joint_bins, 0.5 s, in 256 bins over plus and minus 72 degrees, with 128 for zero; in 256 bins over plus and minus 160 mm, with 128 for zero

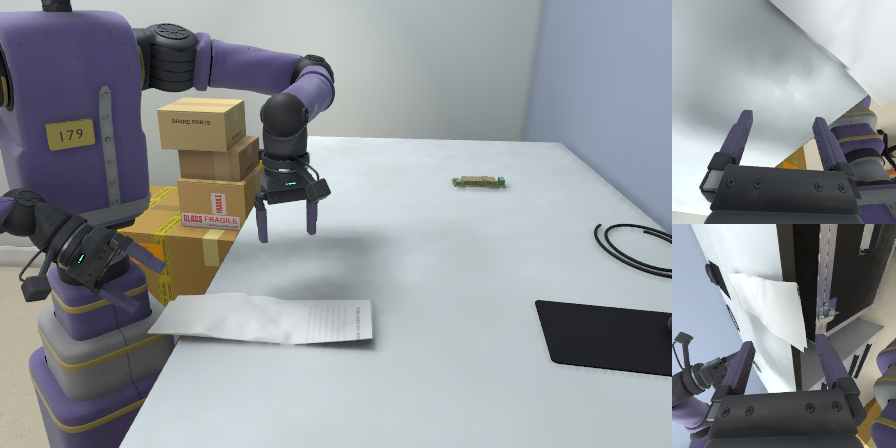R joints 56 53 -103 140 -14 -53 -19, 280 -17 800, 58 58 -57, -40 -41 -82, 68. L joints 75 65 -78 121 78 -88 38, 317 203 832, 0 0 -100, -29 -96 0, 68. Torso joints 287. Camera 943 -249 1176, -69 61 -40, 66 75 1

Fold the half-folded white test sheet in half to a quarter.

133 121 130 126 137 125 126 96 128 128 128 128 128 128 128 254 128
